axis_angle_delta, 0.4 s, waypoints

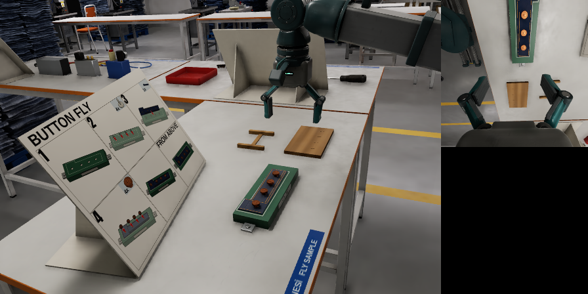R 688 149 159, 0 0 -100, 95 31 0, 96. Base. Camera 262 778 468, 65 -62 -44, -71 -70 -8

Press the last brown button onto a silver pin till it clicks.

done
